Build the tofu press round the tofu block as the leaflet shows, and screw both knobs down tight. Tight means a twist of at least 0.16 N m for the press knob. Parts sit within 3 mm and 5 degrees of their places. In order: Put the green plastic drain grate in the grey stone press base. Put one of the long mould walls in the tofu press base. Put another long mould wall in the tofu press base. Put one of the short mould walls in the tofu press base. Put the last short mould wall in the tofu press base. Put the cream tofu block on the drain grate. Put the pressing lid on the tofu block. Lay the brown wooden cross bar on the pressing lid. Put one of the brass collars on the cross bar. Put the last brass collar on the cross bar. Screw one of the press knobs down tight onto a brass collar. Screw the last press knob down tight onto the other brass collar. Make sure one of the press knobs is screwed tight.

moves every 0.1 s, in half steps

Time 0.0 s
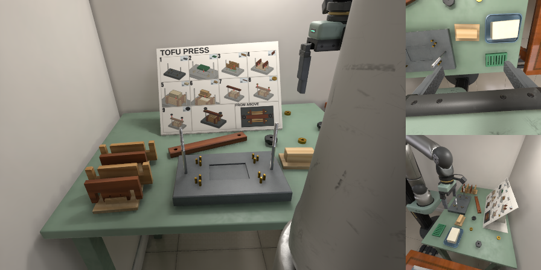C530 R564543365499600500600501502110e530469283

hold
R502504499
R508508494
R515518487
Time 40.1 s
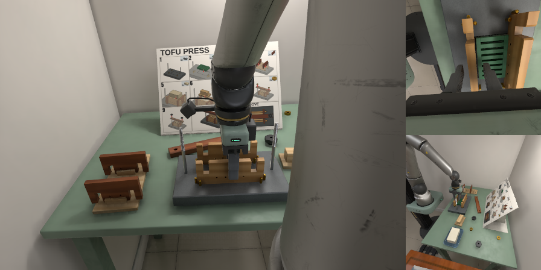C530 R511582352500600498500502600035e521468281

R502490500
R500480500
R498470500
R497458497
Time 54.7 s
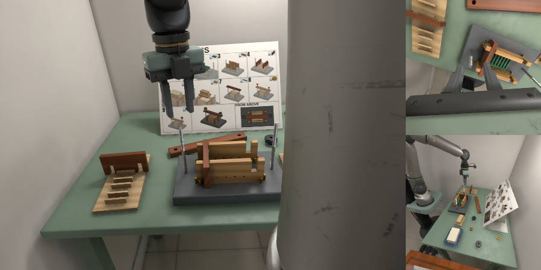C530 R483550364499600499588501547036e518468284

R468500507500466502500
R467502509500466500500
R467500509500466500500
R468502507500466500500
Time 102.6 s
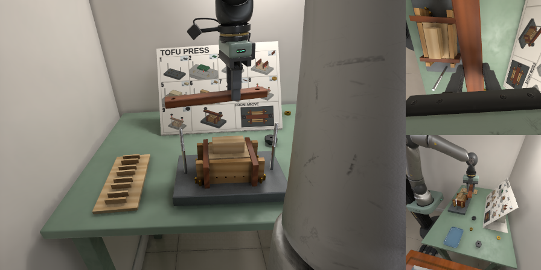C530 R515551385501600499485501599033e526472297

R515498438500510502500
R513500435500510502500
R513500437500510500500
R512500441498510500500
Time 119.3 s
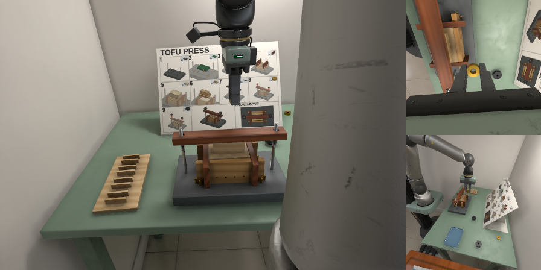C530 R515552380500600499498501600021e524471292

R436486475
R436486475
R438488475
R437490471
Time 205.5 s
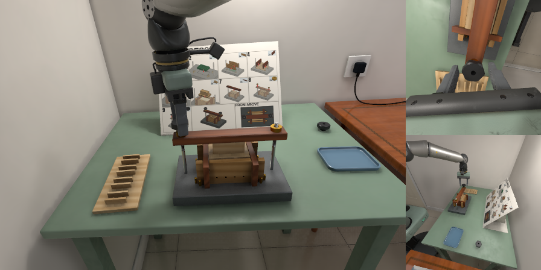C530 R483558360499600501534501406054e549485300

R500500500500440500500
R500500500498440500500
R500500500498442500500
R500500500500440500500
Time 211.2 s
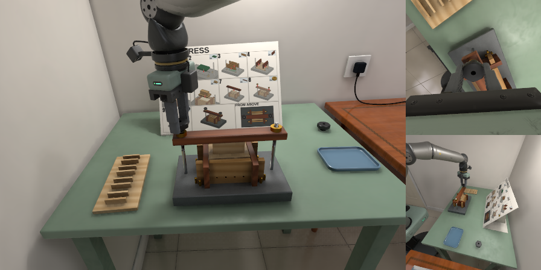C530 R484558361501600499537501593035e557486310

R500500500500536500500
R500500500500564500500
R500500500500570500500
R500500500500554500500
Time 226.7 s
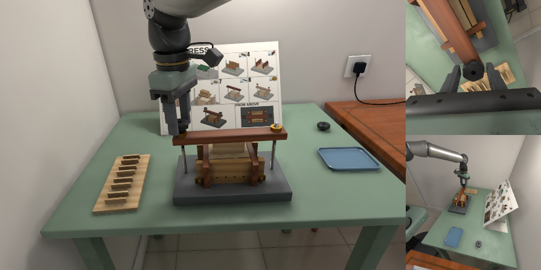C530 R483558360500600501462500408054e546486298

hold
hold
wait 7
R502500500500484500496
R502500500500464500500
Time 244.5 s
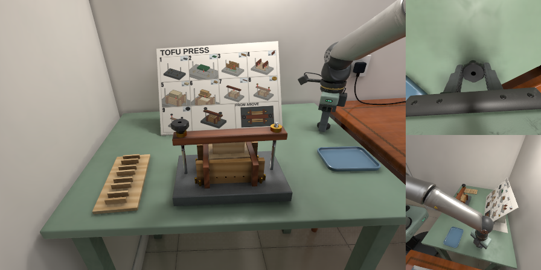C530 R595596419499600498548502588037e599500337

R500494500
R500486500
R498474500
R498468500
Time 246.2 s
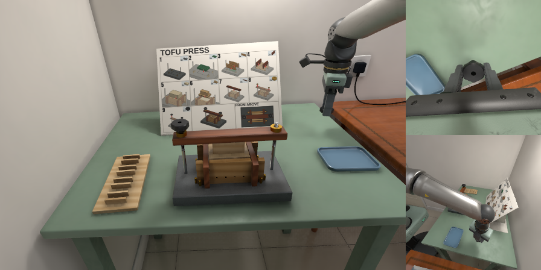C530 R593579417499600498532502595037e599493331

R482442481500468500500
R480442481500466500500
R476444480500466500500
R474446478500466500500
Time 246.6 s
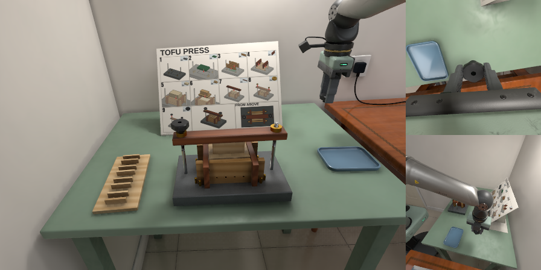C530 R589568413500600499509501600037e599488325

R472450473500466500500
R468454470500466500500
R463460465500466500500
R458466461500466500500
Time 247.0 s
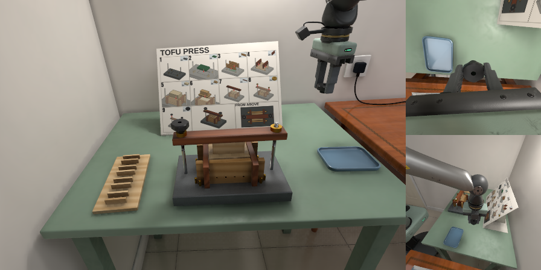C530 R581558406500600499483501598037e597483318

R456466459500466500500
R455466456498468500500
R457466457498468500500
R458470459500466500500
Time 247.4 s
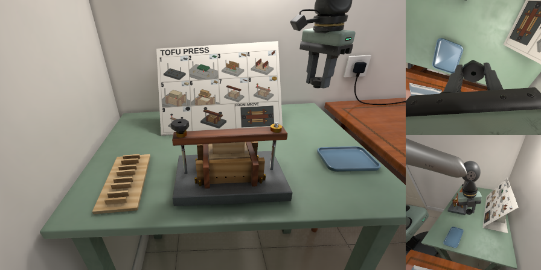C530 R571550397501600499458501591037e595478310

R458470459500466500500
R458470459500466500500
R458474459500466500500
R459480457500466500500
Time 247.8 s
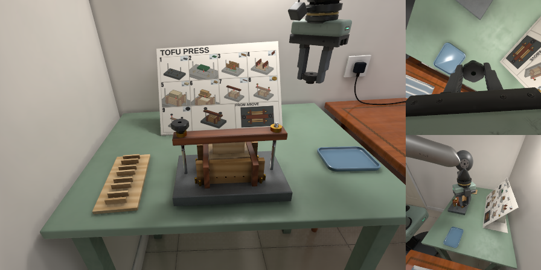C530 R561543386501600500433501574037e593474303

R457484457500466500500
R456488459498466500500
R457494457498466500500
R455500454500466500500
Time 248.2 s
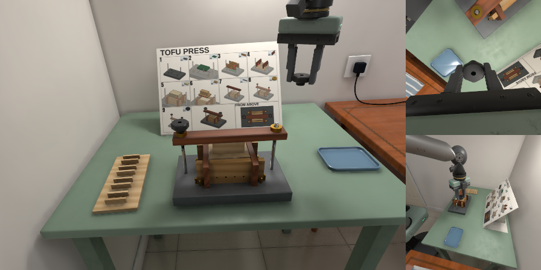C530 R551541377502600499416502554037e591472297

R456502453500466500500
R457506455500466502500
R458504459500468502500
R460502462500470500500
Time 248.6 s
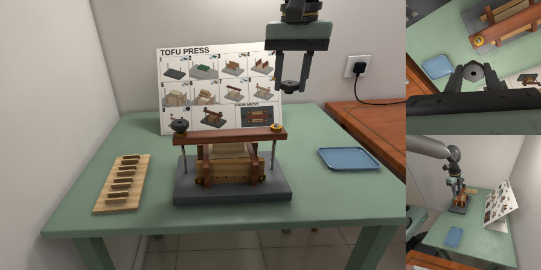C530 R541542367501600500405501531037e590470291

R467504467500474500500
R475504474500478500500
R484502482500484500500
R491500488500492500500
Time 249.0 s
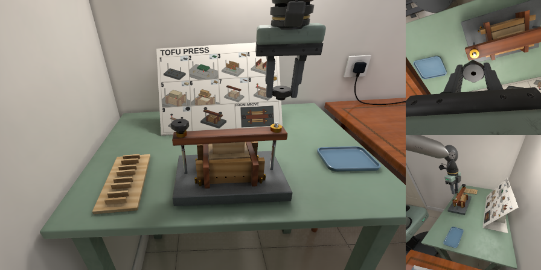C530 R536543361501600501401501516037e589470289

hold
R498500500
hold
R500500500
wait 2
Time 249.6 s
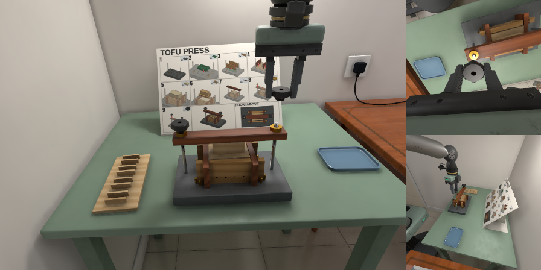C530 R536543361501600500401501516037e589470288

R500504500
R499510498
R499518498498498500500
R499526498
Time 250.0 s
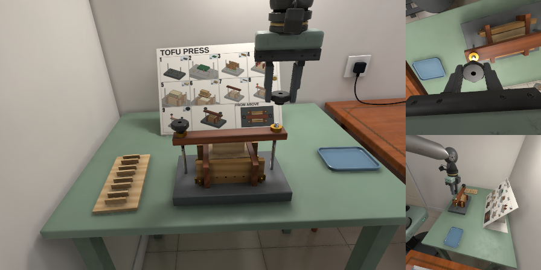C530 R535546361502600500401502515037e589470289

R499532498
R500532498
R500532500
R498530500
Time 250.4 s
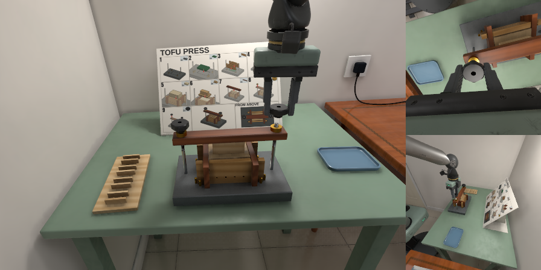C530 R535553360502600500401502515037e589470291

R499522498
R500512498
hold
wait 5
R500500502
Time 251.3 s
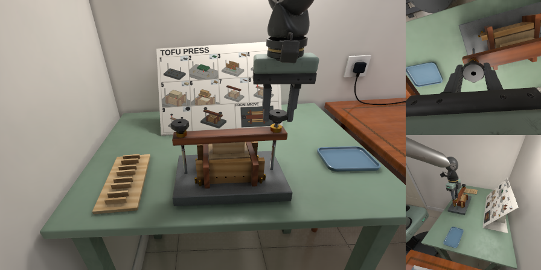C530 R535555360502600500401502515037e588470292

R500502502
hold
R501504502
R501504502
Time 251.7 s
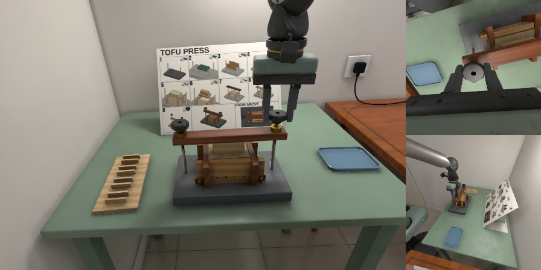C530 R535556361502600500401502515037e588471292

R500504502
R500504500
R500504500
R500500502
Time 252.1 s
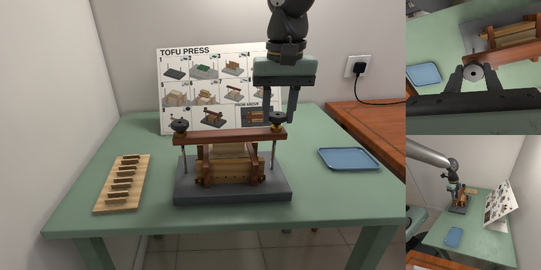C530 R535557360502600499401502515037e588471293

R500496502
hold
hold
hold
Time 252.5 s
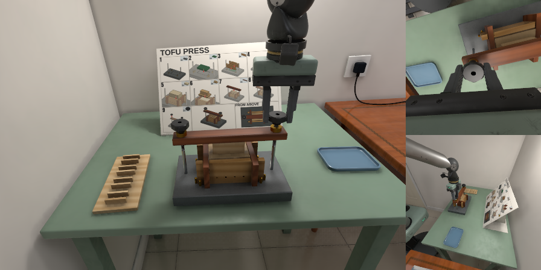C530 R535556361502600499401502515037e588471293

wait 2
R500502502
R500502502500508500500
R500502502500522500500
R500502502502540500500
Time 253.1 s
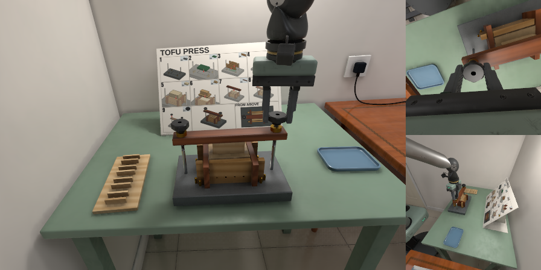C530 R535557361502600499403502523037e588471293

R500504500502558500500
R500504500500572500500
R500504502500584500500
R501502502500590500500
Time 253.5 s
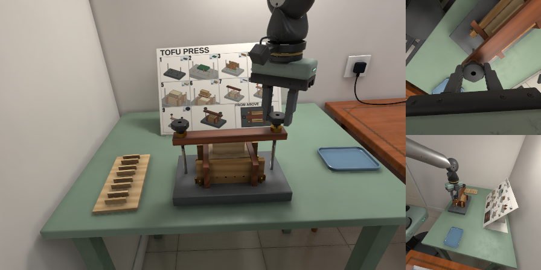C530 R535557361501600499428501569037e587471292

R502502500500592500500
R502502500500592498500
R502504500500592498500
R502502500500592500500
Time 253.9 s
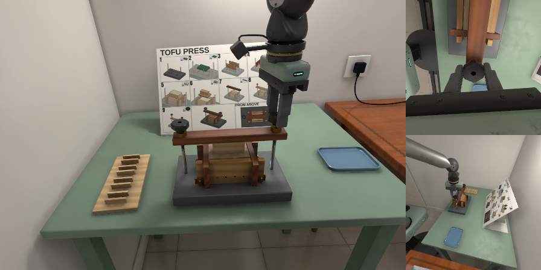C530 R536557361500600499489501599037e586470291

R502502499500592500500
R502502499500592500500
R502502499498592500500
R502504499498592500500
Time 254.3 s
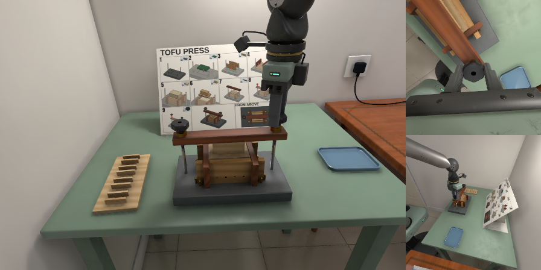C530 R536557361499600499549502587037e585470290

R503502497500592498500
R501502496498592500500
R501502496498592500500
R501504496498590500500
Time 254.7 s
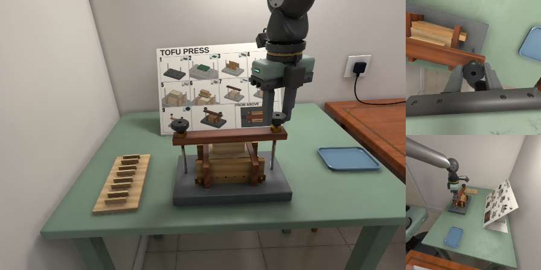C530 R536557361499600500597501526037e584470290

R501502496498590500500
R499502496498592500500
R499502496500592500500
R499504496500590500500
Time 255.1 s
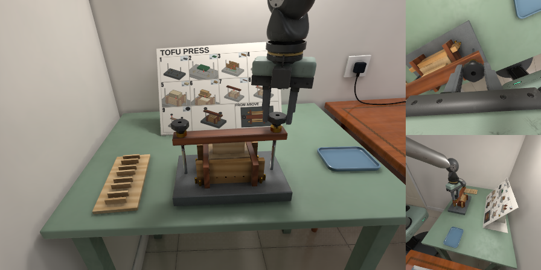C530 R536557360499600501590502457037e583470289

R499504496498592500500
R499502498498592500500
R497502497500590500500
R497502497500588500500
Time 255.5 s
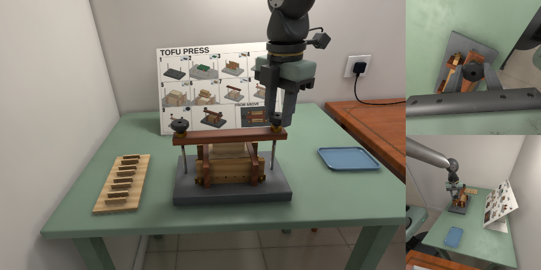C530 R536557360500600502541502409037e582470288

R497504497500580500500
R496502499500568500500
R496502499500550500500
R496504499500532502500
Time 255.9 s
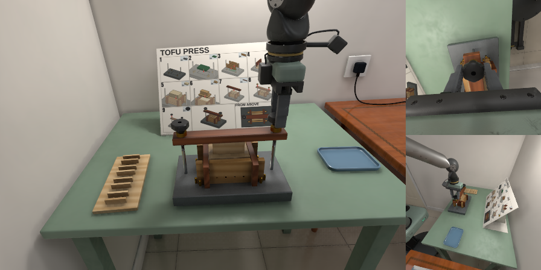C530 R536557360501600501491502400037e582470288

R496502499500516502500
R496502499500504500500
hold
R496504499
hold
hold
R500500500500500500500
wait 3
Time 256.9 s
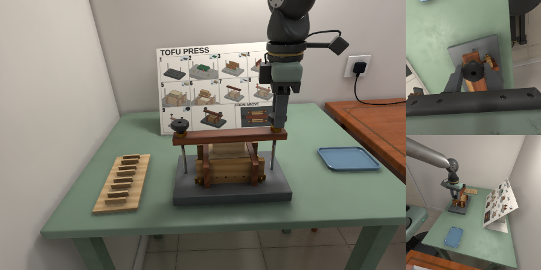C530 R536557360501600501484501401037e582470288

R500500500500500500514
R500500500500500500513
hold
hold
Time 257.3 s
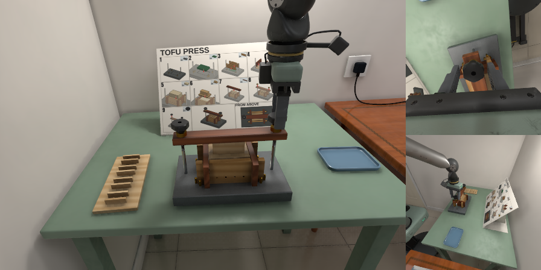C530 R536557360501600501484501401050e582470288

R498500500500494500500
R498502500500480500500
R498502500500460500500
R499502498500430500500
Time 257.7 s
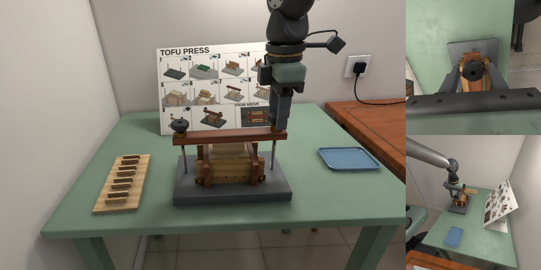C530 R536557360500600502507502400050e582470288

R500500498500406500500
R500500500500398502500
R500500502498396500500
R500502502498396500500
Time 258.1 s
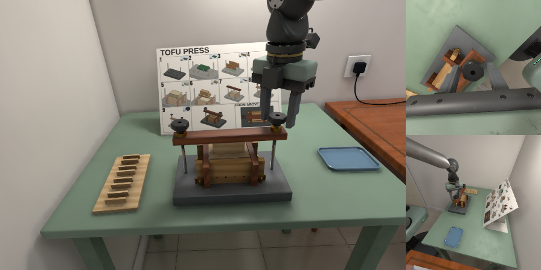C530 R536557360499600501569501428050e582470289

R500500500500396500500
R500500500500394500500
R500500500500394500500
R500500502500396500500
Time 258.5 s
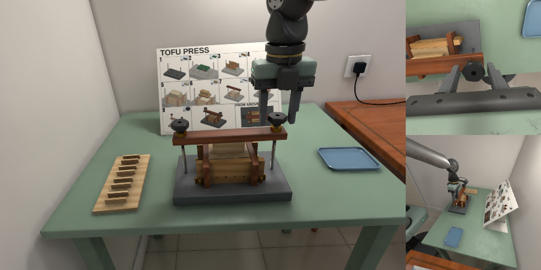C530 R536558360499600500599501510050e583470290

R500500500500396500500
R500502500500396500500
R500500500500396500500
R498498500500396500500
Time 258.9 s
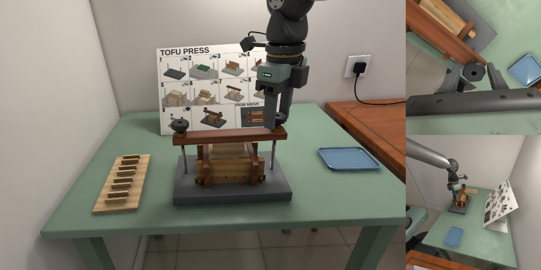C530 R536557361499600499562501579050e584470290

R500500500498396500500
R500500500498396500500
R500500500500398500500
R500500500500396502500
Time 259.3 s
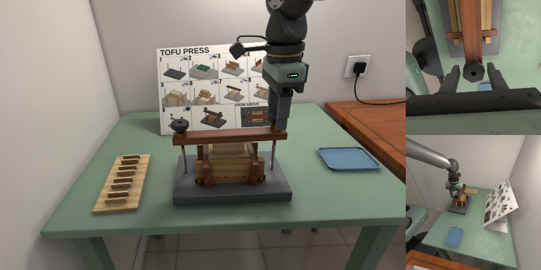C530 R536557361501600498487502599050e585471291

R500500500500396502500
R500500500500396500500
R500500498500396500500
R502502500500396500500
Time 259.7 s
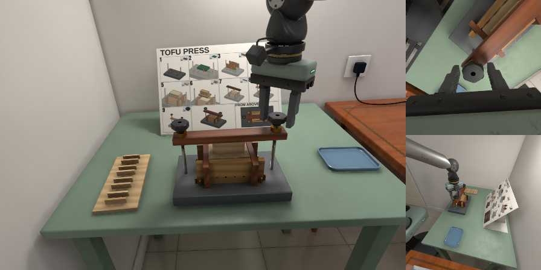C530 R535557361502600499419502559050e587471292

R502502500500396500500
R500500500500396500500
R500498500500404502500
R502498500500430502500
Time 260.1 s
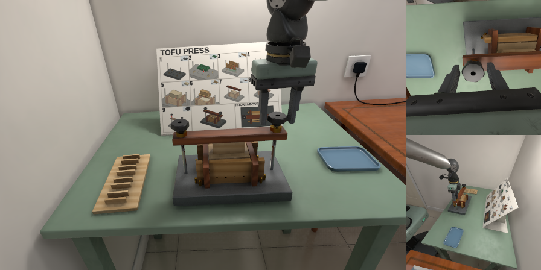C530 R535557361501600500401501489050e588471293

R502500500500460500500
R500500498500482500500
hold
R500500500
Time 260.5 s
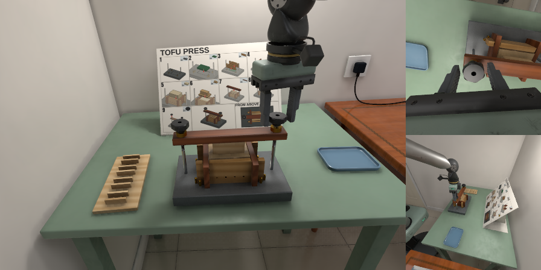C530 R535557360501600500403501476050e589471293

R500500502500500500495
hold
R500500500500500500495
R500500500500500500495
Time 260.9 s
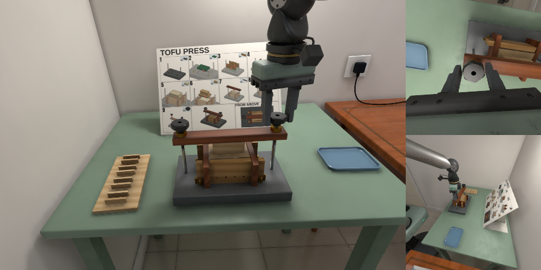C530 R535557361501600500403501476043e589471293

R500500500500500500495
R500500500500500500495
R500500500500500500495
R500500500500500500495
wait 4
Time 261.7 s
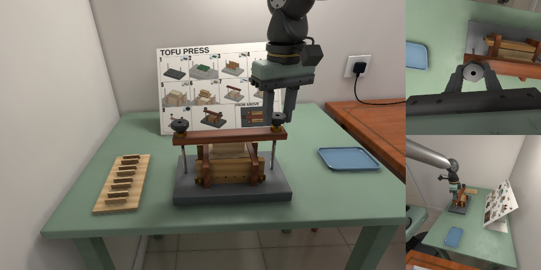C530 R535557361501600500403501476035e589471293

R500502500500516500500
R500502500500536500500
R500502500500562498500
R500502500500584498505
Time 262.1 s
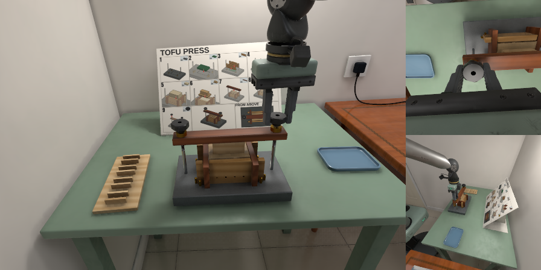C530 R535557361502600500400502504035e588471293

R500502500500594500500
R500502500500596500500
R500502500500596498500
R500502500500598498500
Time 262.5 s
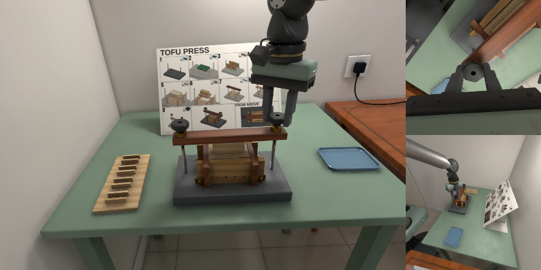C530 R535557361501600499428502569035e587471292

R500502500500596500500
R500502500500596500500
R500502500500596498500
R500500500498596500500
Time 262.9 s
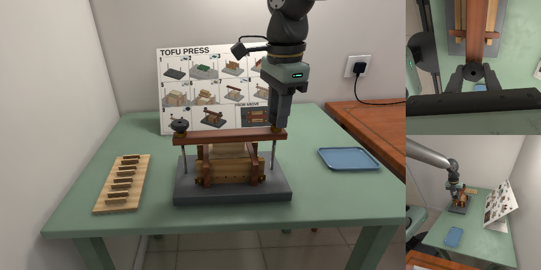C530 R536557361500600499494501600035e585470291

R500500500500596500500
R500500498500596500500
R500500498498596500500
R500500500500596500500
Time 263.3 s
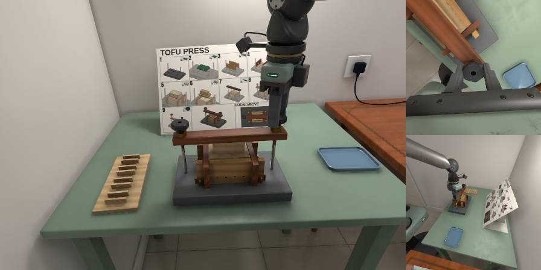C530 R536558361499600499563502577035e584470290

R498500500500596500500
R498500500498596500500
R498500500500596500500
R498500500500596500500
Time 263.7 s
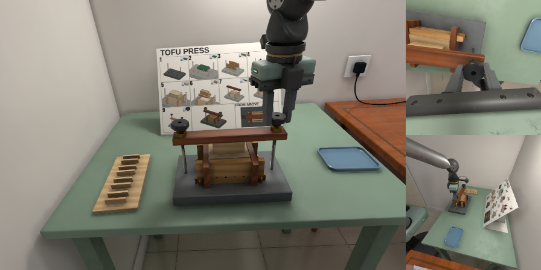C530 R536558360499600500599501515035e583470290

R498500500500596500500
R498500500500596500500
R498500500500596500500
R498500500500596500500
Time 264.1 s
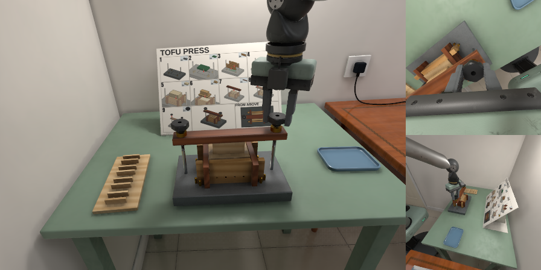C530 R536558360499600500583501444034e582470289

R498500500500596500500
R498500500500596500500
R498500500500596500500
R498500500500592500500
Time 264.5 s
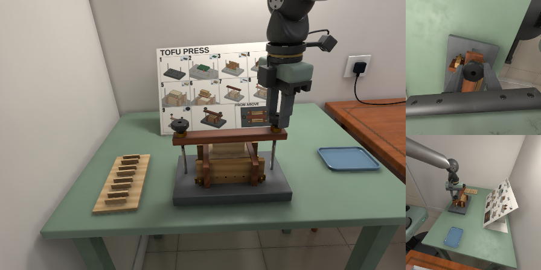C530 R536558360499600501523501403034e581470288

R498500500500570500500
R498500501500544500500
R498500501500522500500
R498500501500508500500
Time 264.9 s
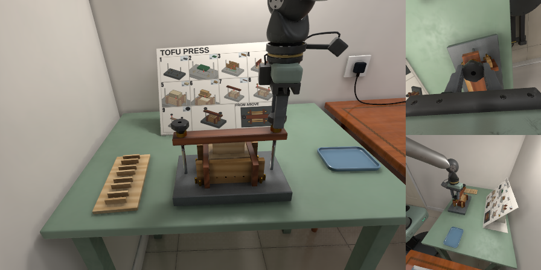C530 R536558360500600501485501401034e581470288

hold
hold
hold
R500500500500500500500
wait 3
